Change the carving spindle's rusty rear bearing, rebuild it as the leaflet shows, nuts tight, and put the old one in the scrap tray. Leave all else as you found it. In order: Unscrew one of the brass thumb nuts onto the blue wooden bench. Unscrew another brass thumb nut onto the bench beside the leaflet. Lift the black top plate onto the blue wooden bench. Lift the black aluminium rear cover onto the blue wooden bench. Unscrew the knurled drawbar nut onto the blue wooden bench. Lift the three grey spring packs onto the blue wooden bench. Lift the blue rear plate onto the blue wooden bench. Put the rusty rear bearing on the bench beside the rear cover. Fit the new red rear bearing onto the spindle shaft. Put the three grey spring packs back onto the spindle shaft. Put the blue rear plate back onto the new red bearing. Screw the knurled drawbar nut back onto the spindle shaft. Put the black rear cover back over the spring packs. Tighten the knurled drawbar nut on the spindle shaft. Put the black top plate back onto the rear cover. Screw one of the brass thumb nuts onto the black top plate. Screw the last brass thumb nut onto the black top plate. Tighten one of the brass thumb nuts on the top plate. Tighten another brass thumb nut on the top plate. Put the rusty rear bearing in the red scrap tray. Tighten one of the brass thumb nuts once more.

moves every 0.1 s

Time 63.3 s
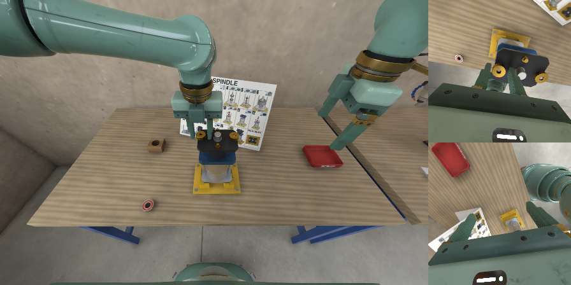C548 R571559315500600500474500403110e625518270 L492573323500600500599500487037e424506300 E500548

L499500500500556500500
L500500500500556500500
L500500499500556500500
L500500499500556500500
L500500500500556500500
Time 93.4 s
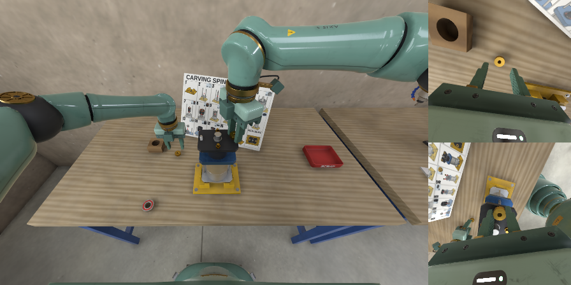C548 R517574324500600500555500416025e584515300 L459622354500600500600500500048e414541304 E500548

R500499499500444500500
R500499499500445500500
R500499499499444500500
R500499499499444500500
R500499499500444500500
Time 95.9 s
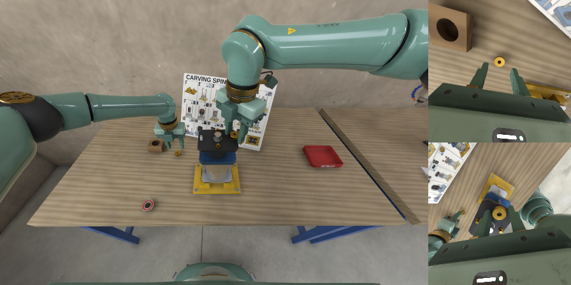C548 R516574323500600500560500420037e584514300 L459622354500600500600500500048e414541304 E500548

R500500499500556500500
R500500499500556500500
R500500499500556500500e500510503
R500499500500556500500
R500499499500555500500
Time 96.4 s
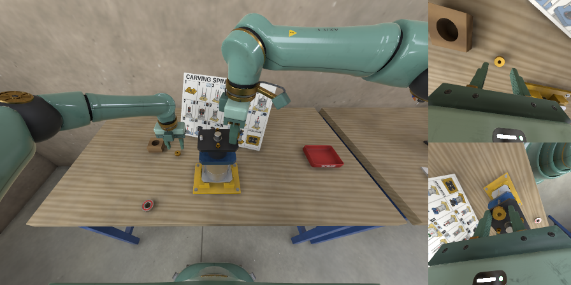C548 R516573323500600500460500408037e585518301 L459622354500600500600500500048e414540303 E500548

R500499499500555499500
R500500499500555499500
R500500500500555500500
R500500500500556500500
R500499499500555500500e501513502
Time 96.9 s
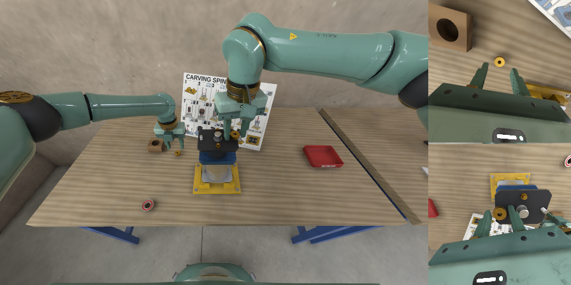C548 R517573323500600500402500478037e585522302 L459621354500600500600500500048e414541303 E500548

R500500499500555499500
R500500499500555499500
R500500499500556499500
R500499499500556500500
R500500499500555500500
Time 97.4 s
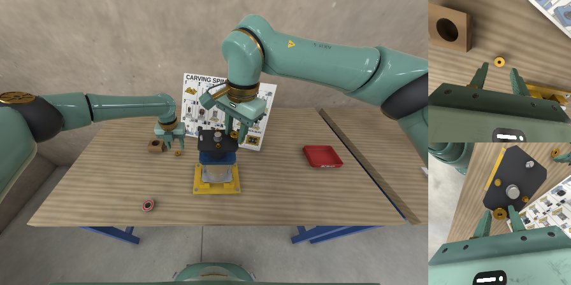C548 R516574323500600500432500573037e585529303 L459622354500600499600500500048e414541304 E500548

R500500500500556500500
R500500500500555500500
R500499499500556499500
R500499499500556499500e496515502
R500500499500552500500
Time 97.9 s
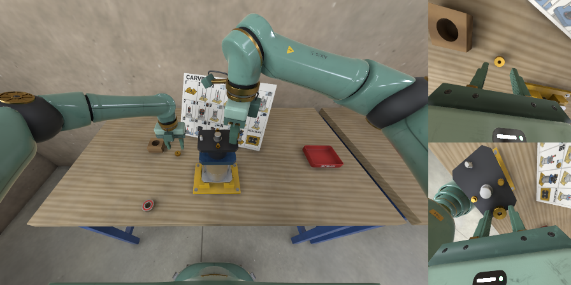C548 R517573323500600500539500592037e583536304 L459622354500600500600500500048e414541304 E500548

R500500499500532500500
R500499499500512500463
hold
R500500499499496500500
R500500499500476500500
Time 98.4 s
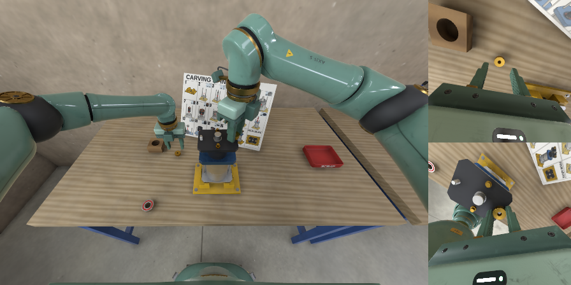C548 R517573323500600500563500578027e583538304 L459622354500600500600500500048e414541304 E500548

R500500499500456500500
R500500499500446500500
R500500499500444500500
R500500499500444500500
R500500499500445500500
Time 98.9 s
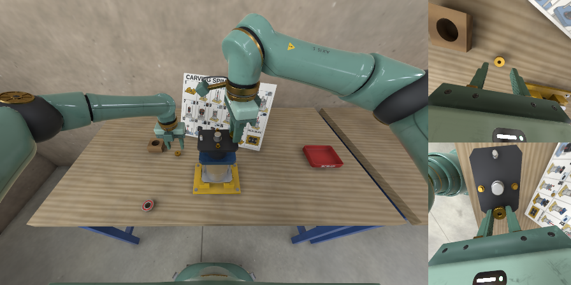C548 R516573324500600500473500596027e584531303 L459622354500600500600500500048e414541304 E500548

R500500499500444500500
R500500499500443500500
R500500499500444500500
R500500499500445500500
R500500498500445500500e500495499
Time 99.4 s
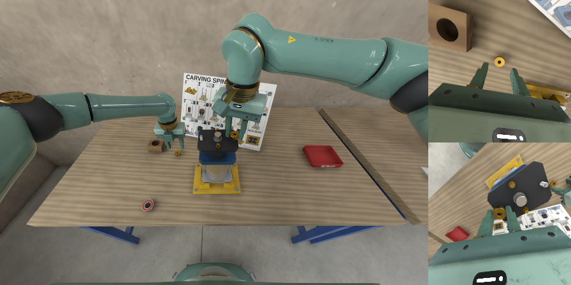C548 R516573324500600500403500525027e585524302 L459622354500600500600500500048e414541304 E500548

R500500498500444500500
R500500498500444501500
R500500498500444501500
R500500499499444500500
R500500499499445500500
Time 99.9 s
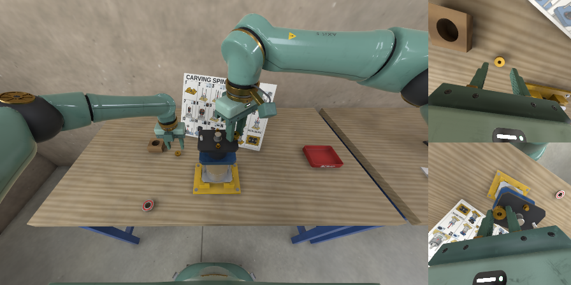C548 R516573324500600500430500429027e585520301 L459622354500600500600500500048e414541304 E500548

R501500499500444500500
R501500499500444500500
R501500499500444500500
R501500499500444500500
R501500499499444500500
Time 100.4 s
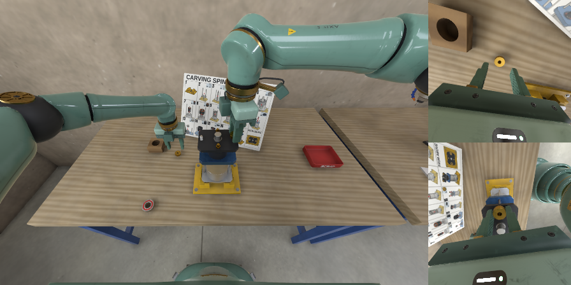C548 R516573324500600501527500404027e584515300 L459622354500600500600500500048e414541304 E500548

R501500499499444500500
R501500499500445500500
R501500499500444500500
R501500499499444500500
R500500500500445500500
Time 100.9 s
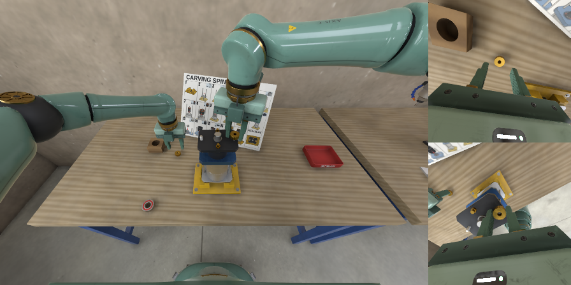C548 R516573323500600500597500475027e584512299 L459622354500600500600500500048e414541304 E500548

R500500500500445500500
R500499499500448500500
R500496500500467500500
R500494500
R500495499
